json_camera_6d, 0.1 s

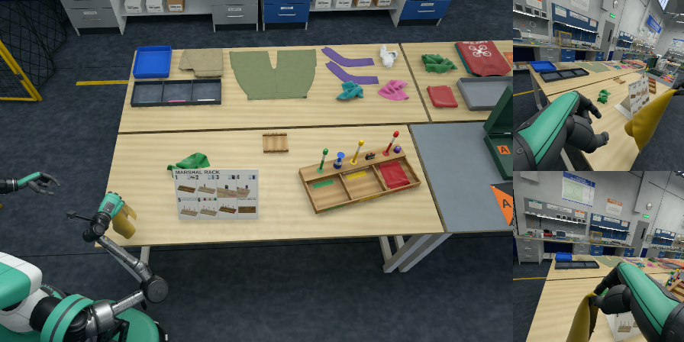R -605 112 1477, -28 -8 96, 49 -87 7, 0, tips 14 38 125, 17 51 126, 6 45 63, -10 43 56, -22 42 50. L -885 78 1554, 73 54 42, -38 83 -40, 17, tips 15 -25 124, 15 -69 126, 6 -43 74, -10 -41 66, -21 -39 59. Base. Camera 1725, 0 -53 -84
{"right": {"position": [-0.605, 0.112, 1.477], "rotation": [-0.823, -0.492, -0.282, 0.494, -0.866, 0.070], "gripper": 0.000, "thumb": [0.014, 0.038, 0.125], "index": [0.017, 0.051, 0.126], "middle": [0.006, 0.045, 0.063], "ring": [-0.010, 0.043, 0.056], "little": [-0.022, 0.042, 0.050]}, "left": {"position": [-0.885, 0.078, 1.554], "rotation": [0.561, -0.135, -0.817, -0.382, 0.833, -0.400], "gripper": 0.017, "thumb": [0.015, -0.025, 0.124], "index": [0.015, -0.069, 0.126], "middle": [0.006, -0.043, 0.074], "ring": [-0.010, -0.041, 0.066], "little": [-0.021, -0.039, 0.059]}, "base": [0.000, 0.000, 0.000]}

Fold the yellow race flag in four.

{"right": {"position": [-0.607, 0.111, 1.477], "rotation": [-0.824, -0.492, -0.280, 0.494, -0.867, 0.071], "gripper": 0.000, "thumb": [0.020, 0.078, 0.104], "index": [0.025, 0.013, 0.102], "middle": [0.006, 0.045, 0.063], "ring": [-0.011, 0.043, 0.056], "little": [-0.021, 0.041, 0.051]}, "left": {"position": [-0.887, 0.077, 1.555], "rotation": [0.560, -0.136, -0.817, -0.381, 0.833, -0.400], "gripper": 0.017, "thumb": [0.015, -0.024, 0.124], "index": [0.015, -0.069, 0.126], "middle": [0.006, -0.043, 0.074], "ring": [-0.010, -0.041, 0.066], "little": [-0.021, -0.040, 0.059]}, "base": [0.012, 0.043, -0.065]}
